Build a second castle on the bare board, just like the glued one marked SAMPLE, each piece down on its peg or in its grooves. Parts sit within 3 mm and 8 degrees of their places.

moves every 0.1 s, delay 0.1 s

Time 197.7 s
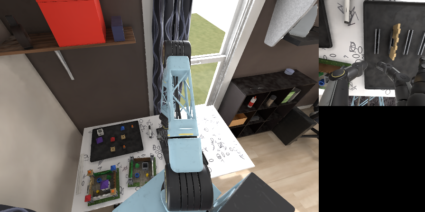C545 R519756414500600500597499524023t500476675i530625657m500522678r470624657e519571403

R533501533500498500500
R531506530
R526511525
R517517516500500500500
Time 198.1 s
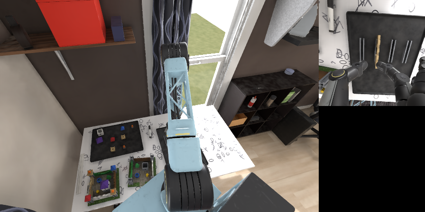C545 R532758427500600500597500526023t500476675i530625657m500522678r470624657e519576405

R509520508
R504517503
R501512501
R499506500
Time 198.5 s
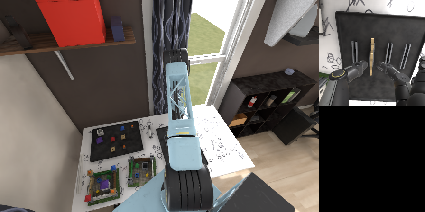C545 R535765430500600500597500526023t500476675i530625657m500522678r470624657e521583408

hold
hold
hold
hold
R500503500m500499500
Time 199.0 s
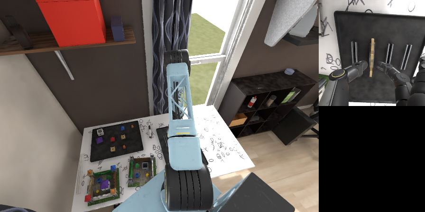C545 R534766430500600500597500526023t500476675i530625657m500522678r470624657e522583408

R500507499t500503499i500498502m500494498r500499501
R500511499t500500501i500501500m500499500r500500499
R500514499t500501500i500499500m500497499
R500515499t500506498i500497503m500490497r500498502
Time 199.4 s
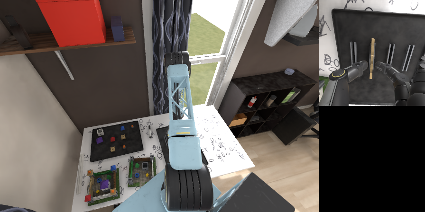C545 R534770429500600500597500526020t500476676i530624657m500519677r470621660e523587410

R501514499t500501500i500500499m500500501r500504497
R500510500t500504499i500502498m500496499r500503497
R500507500t500498501i500505496m500506502r500504496
Rt500498501r500504496
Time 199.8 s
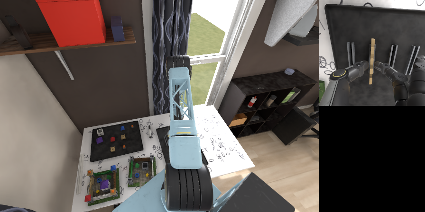C545 R535775429500600500597500526013t500479675i530621661m500516677r470620661e525592411

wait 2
Rt500501500m500499500r500504496
Rt500500501m500499500
Rt500504499i500497502m500493498r500502498
Rt500501500i500499500m500499500r500504496
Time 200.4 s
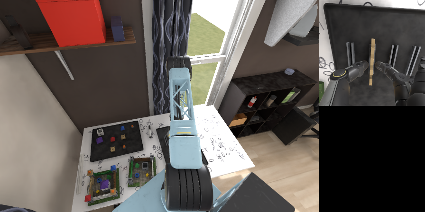C545 R535775429500600500597500526017t500478676i530625657m500519678r470620661e525592411

Rt500502500m500499500
Rt500507498i500498502m500491497r500503498
Rt500500501i500502499m500500501r500505495
Rt500502500m500499501
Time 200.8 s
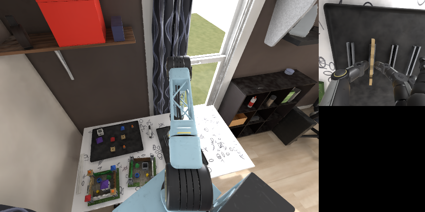C545 R535775429500600500597500526007t500482675i530623658m500513676r470621661e525592411

Ri500501499m500500501r500503497
Rt500508497i500495504m500488495r500497503
Rt500500501i500499500m500500501r500501500
Rt500501500i500501499m500500501
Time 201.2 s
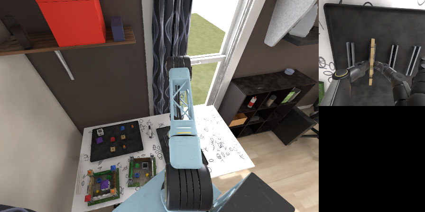C545 R535775429500600500597500526004t500484675i530622659m500511677r470623659e525592411

Rt500506497i500499502m500491496r500499501
Rt500513494i500495504m500480490r500494505
Rt500515493i500492506m500477488r500491507
Rt500514494i500492506r500491507
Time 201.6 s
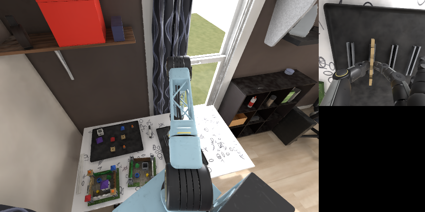C545 R535775429500600500597500526002t500485674i530619661m500511676r470620661e525592411

Ri500492506r500492506
Ri500492505r500492505
Ri500492505r500492505
Ri500492505r500493505
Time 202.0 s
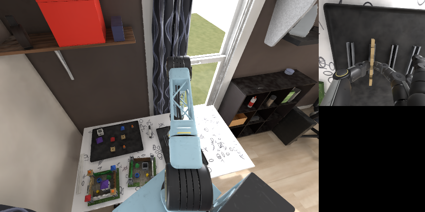C545 R535775429500600500597500526002t500485674i530608669m500511676r470608670e525592411

R500495500i500492505r500492504
R500489500i500492504r500496502
R500482499i500491504r500500499
R499476499r500497501
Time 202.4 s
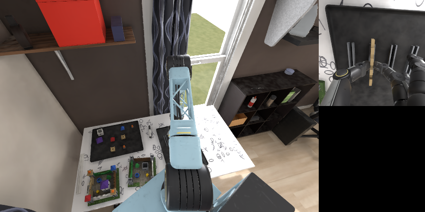C545 R535772429500600500597500526002t500485674i530600674m500511676r470601674e524588410

R499468500
R498464498500501500500r500494503
R493464490500504500500
R486468480499508500500
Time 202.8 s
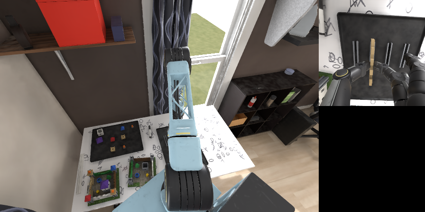C545 R534758428500600501597500524002t500485674i530595676m500511676r470597675e521574405

R480480472499512499500
R476492468499515499500
R476499468499517500500
R479500471499517500500
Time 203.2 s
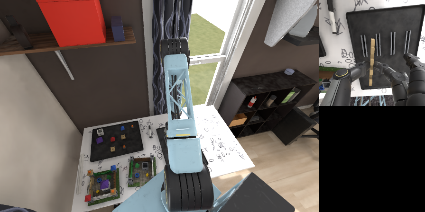C545 R525751416501600500600499505002t500485674i530595676m500511676r470596676e519567401

R481500473499517500500
R482500474499517499500
R483499476499516499500
R484499476500516500500
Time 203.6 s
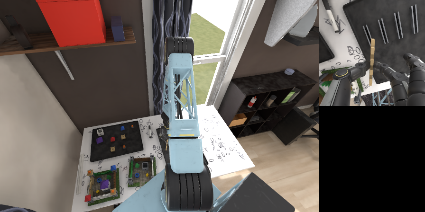C545 R517751404502600499598498479002t500485674i530595676m500511676r470596676e523566401

R484500476500517500500
R485500477499517500500
R483500478499516500500
R483500477500516500500
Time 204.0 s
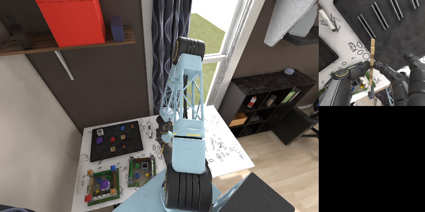C545 R510751394502600498590497456002t500485674i530595676m500511676r470596676e534569402

R485500478500517500500
R485499478500517500500
R483499478500517500500e522516504
R484499478500517500500
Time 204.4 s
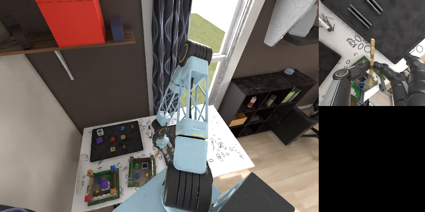C545 R503751385502600497575496434002t500485674i530595676m500511676r470596676e544575403

R486500478499517500500
R484500477499516500500
R483500476500516500500
R483500476500517500500
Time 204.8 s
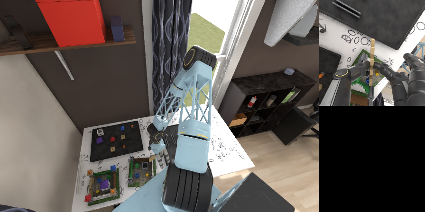C545 R496750375502600496556496417002t500485674i530595676m500511676r470596676e549584406

R482500475500517500500
R481500474499517500500
R481500471499516500500
R480500470500516500500e500534508
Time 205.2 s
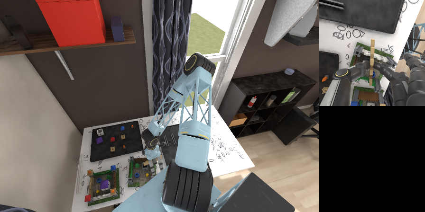C545 R488750364502600495533495406002t500485674i530595676m500511676r470596676e550595409

R476500467500516500500
R474500465500515500500
R475500466500510500500
R478501469500505500500
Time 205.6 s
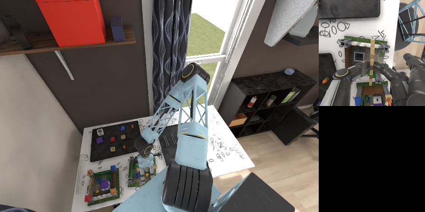C545 R478750349501600495511495401002t500485674i530595676m500511676r470596676e544611413

R483505475
R487508482
R493510490499500500500
R498509496
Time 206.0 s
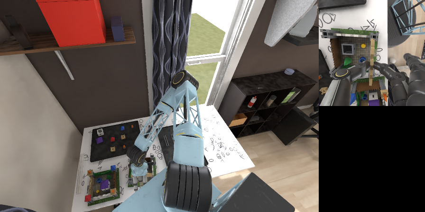C545 R471753340501600495508495400002t500485674i530595676m500511676r470596676e535621415

R500505499
hold
hold
hold
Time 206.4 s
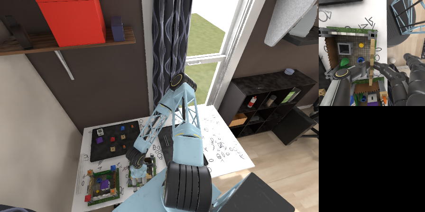C545 R471755339501600494508494400002t500485674i530595676m500511676r470596676e535622415

hold
R499500500
R499500500500501500500
hold
R500501500
hold
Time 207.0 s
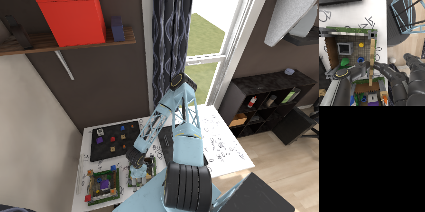C545 R471755339501600494507494400002t500485674i530595676m500511676r470596676e535622415

R500502499
hold
R500501500
R500501500
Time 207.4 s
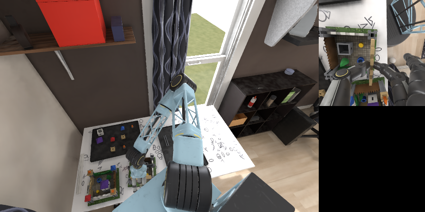C545 R471756339501600494507494400002t500485674i530595676m500511676r470596676e535623415

R500502500
R501502500
R501502500
R500502500
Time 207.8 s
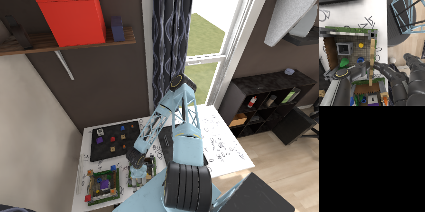C545 R471757339501600494507494400002t500485674i530595676m500511676r470596676e535624415

R500502500
R500502500
R500503500
hold
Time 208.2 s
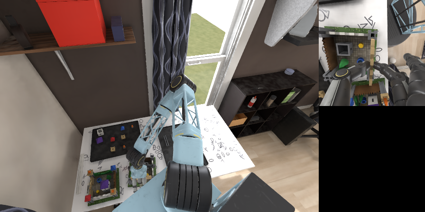C545 R471758339501600494507494400002t500485674i530595676m500511676r470596676e535625415

R500501500
hold
hold
hold
hold
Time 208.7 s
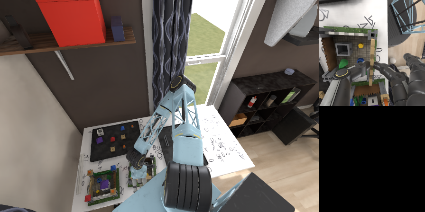C545 R471758339501600494507494400002t500485674i530595676m500511676r470596676e535625415

R500500499
R500502499
R500503499
R500502500
R500503500
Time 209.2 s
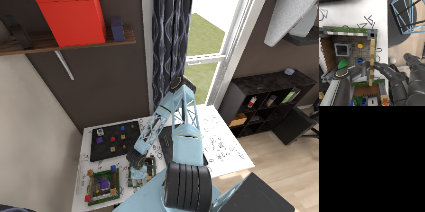C545 R471759339501600494507494400002t500485674i530595676m500511676r470596676e535626415

R500504500
R500505500e501508501
R500506500
R500506500
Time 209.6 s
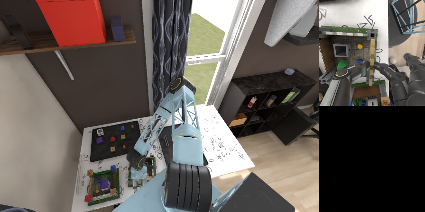C545 R471761339501600494507494400002t500485674i530595676m500511676r470596676e535629415

R500505500
R500505500
R500505500
R500506500
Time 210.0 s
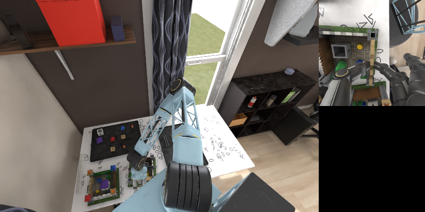C545 R471763339501600494507494400002t500485674i530595676m500511676r470596676e535631415

R500506500
R500505500
R500505500
R500505500
